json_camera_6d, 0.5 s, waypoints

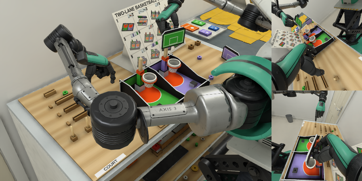R 142 -213 1035, 21 95 23, -88 29 -37, 10, tips 15 29 124, 15 63 125, 7 45 63, -10 43 56, -22 42 51. L -117 -20 868, 4 82 58, -80 37 -47, 50, tips 15 -2 125, 15 -91 125, 6 -44 74, -10 -41 65, -22 -39 60. Base. Camera 707, 0 -78 -62
{"right": {"position": [0.142, -0.213, 1.035], "rotation": [0.416, 0.124, -0.901, -0.884, 0.285, -0.370], "gripper": 0.010, "thumb": [0.015, 0.029, 0.124], "index": [0.015, 0.063, 0.125], "middle": [0.007, 0.045, 0.063], "ring": [-0.010, 0.043, 0.056], "little": [-0.022, 0.042, 0.051]}, "left": {"position": [-0.117, -0.020, 0.868], "rotation": [0.595, 0.445, -0.670, -0.803, 0.371, -0.467], "gripper": 0.050, "thumb": [0.015, -0.002, 0.125], "index": [0.015, -0.091, 0.125], "middle": [0.006, -0.044, 0.074], "ring": [-0.010, -0.041, 0.065], "little": [-0.022, -0.039, 0.060]}, "base": [0.000, 0.000, 0.000]}

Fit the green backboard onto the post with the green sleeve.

{"right": {"position": [0.017, -0.157, 0.995], "rotation": [0.619, 0.055, -0.783, -0.725, 0.422, -0.544], "gripper": 0.000, "thumb": [0.016, 0.040, 0.121], "index": [0.017, 0.053, 0.122], "middle": [0.007, 0.045, 0.063], "ring": [-0.010, 0.044, 0.055], "little": [-0.021, 0.042, 0.051]}, "left": {"position": [-0.117, -0.020, 0.868], "rotation": [0.595, 0.445, -0.670, -0.803, 0.372, -0.466], "gripper": 0.050, "thumb": [0.015, -0.003, 0.125], "index": [0.015, -0.090, 0.125], "middle": [0.006, -0.044, 0.074], "ring": [-0.010, -0.041, 0.066], "little": [-0.021, -0.039, 0.060]}, "base": [0.000, 0.000, 0.000]}
